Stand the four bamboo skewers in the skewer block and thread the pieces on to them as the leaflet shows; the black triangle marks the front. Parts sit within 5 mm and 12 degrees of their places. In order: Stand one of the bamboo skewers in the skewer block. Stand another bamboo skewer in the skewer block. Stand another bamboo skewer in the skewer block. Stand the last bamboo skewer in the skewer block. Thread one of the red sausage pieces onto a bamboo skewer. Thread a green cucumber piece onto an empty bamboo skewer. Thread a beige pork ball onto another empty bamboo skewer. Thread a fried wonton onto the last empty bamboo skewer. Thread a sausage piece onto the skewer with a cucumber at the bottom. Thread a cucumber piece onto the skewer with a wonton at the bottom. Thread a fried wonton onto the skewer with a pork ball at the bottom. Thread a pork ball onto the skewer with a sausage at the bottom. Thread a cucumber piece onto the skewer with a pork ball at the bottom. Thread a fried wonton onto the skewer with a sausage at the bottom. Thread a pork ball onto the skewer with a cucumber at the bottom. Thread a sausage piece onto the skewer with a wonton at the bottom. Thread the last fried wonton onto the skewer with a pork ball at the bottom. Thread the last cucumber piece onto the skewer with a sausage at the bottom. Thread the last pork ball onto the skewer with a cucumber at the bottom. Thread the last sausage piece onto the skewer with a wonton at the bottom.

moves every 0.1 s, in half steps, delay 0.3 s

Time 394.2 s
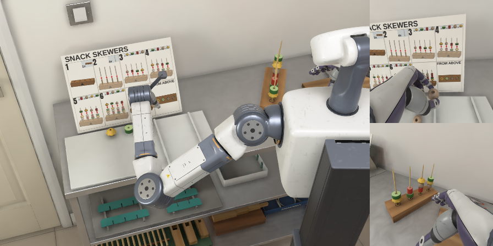C544 R624774594452588498470486594096t515488623i521606624m504606625r487607622l472604602e723731525 L470777572541587528556500417010t515470625i515434625m507456566r490459559l479460553e474766461

L580486539500516500500
L578484537500516500500
L581480537501518499500
L581476537501518499500
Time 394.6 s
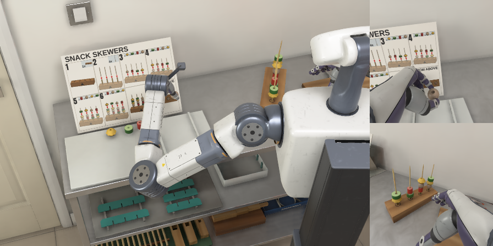C544 R624774594452588498470486594096t515488623i521606624m504606625r487607622l472604602e723731525 L488774581544587523546500411010t515470625i515434625m507456566r490459559l479460553e470762470

L580472539500520500500
L575472540500522500500
L575470540501522499500
L577468541501522499500
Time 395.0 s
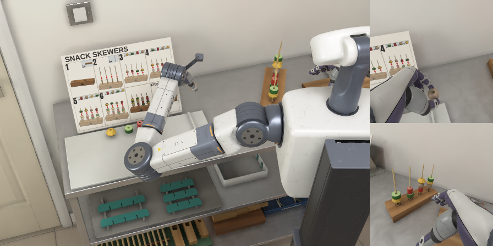C544 R624774594452588498470486594096t515488623i521606624m504606625r487607622l472604602e723731525 L506770588547587517534500406010t515470625i515434625m507456566r490459559l479460553e466756482

L578466540500522500500
L580466536500524500500
L580468536501524499500
L578470537501522499500
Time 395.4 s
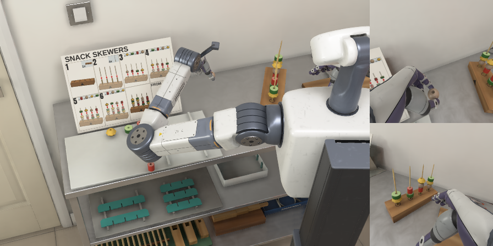C544 R624774594452588498470486594096t515488623i521606624m504606625r487607622l472604602e723731525 L523764597549587509518500402010t515470625i515434625m507456566r490459559l479460553e468755499

L578472537500520500500
L581474534500520500500
L582476530500518500500
L584478529501518499500
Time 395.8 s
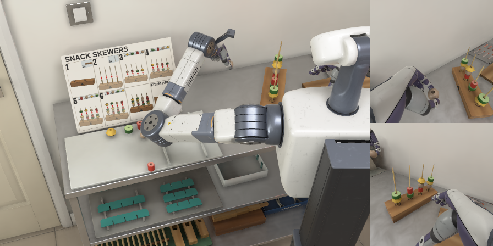C544 R624774594452588498470486594096t515488623i521606624m504606625r487607622l472604602e723731525 L540757605550587500501500400010t515470625i515434625m507456566r490459559l479460553e478757518

L584480526503516500500
L578484523501514501500
L568490519500510500500
L558496512
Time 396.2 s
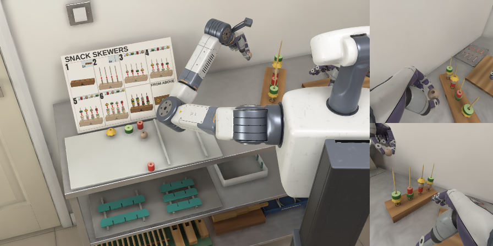C544 R624774594452588498470486594096t515488623i521606624m504606625r487607622l472604602e723731525 L558752611549587493486500401010t515470625i515434625m507456566r490459559l479460553e490757534

L544502504
L528504497
L517504494
L507502496
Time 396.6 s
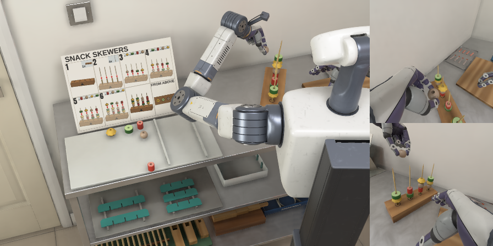C544 R624774594452588498470486594096t515488623i521606624m504606625r487607622l472604602e723731525 L573750615548587489479500402010t515470625i515434625m507456566r490459559l479460553e500755543

hold
hold
hold
L506500497
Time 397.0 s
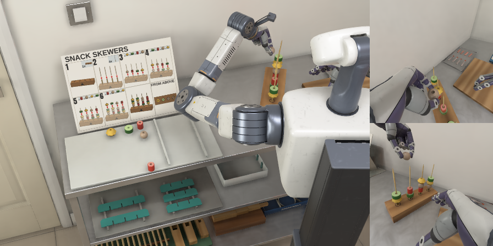C544 R624774594452588498470486594096t515488623i521606624m504606625r487607622l472604602e723731525 L577750615549587490479500402010t515470625i515434625m507456566r490459559l479460553e503756544

L513500496
L520502494
L523502494
L523502494
L520504494
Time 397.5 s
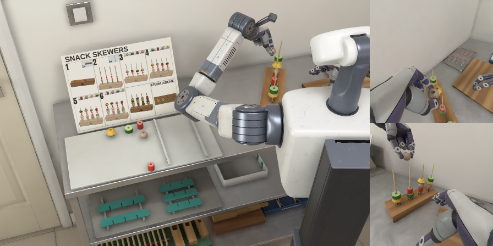C544 R624774594452588498470486594096t515488623i521606624m504606625r487607622l472604602e723731525 L579750614549587490479500402010t515470625i515434625m507456566r490459559l479460553e503756544

L513506496
L506508497
L501508499
L500510500
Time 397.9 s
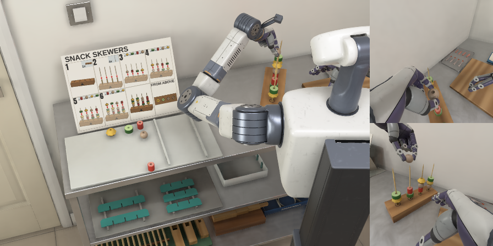C544 R624774594452588498470486594096t515488623i521606624m504606625r487607622l472604602e723731525 L583751613549587490479500402010t515470625i515434625m507456566r490459559l479460553e505757545

L499512501
L500514500
L500514500
L500514500
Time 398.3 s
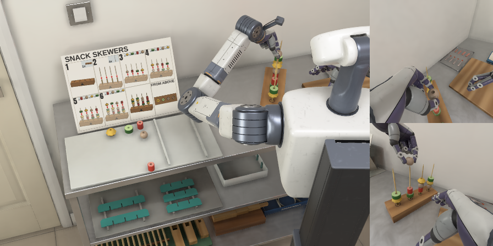C544 R624774594452588498470486594096t515488623i521606624m504606625r487607622l472604602e723731525 L584753612549587490479500402010t515470625i515434625m507456566r490459559l479460553e506758545

L500514500
L500514500
L500512500
L500512500
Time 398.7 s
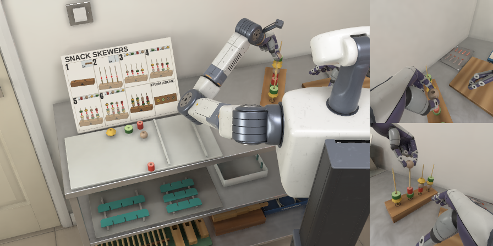C544 R624774594452588498470486594096t515488623i521606624m504606625r487607622l472604602e723731525 L584756613549587490479500402010t515470625i515434625m507456566r490459559l479460553e505759543

L500512500
L500512500
hold
hold
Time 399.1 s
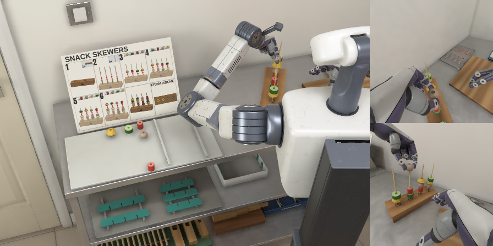C544 R624774594452588498470486594096t515488623i521606624m504606625r487607622l472604602e723731525 L584759612549587490479500402010t515470625i515434625m507456566r490459559l479460553e505761542

hold
L501506501
L501512501
L501522499
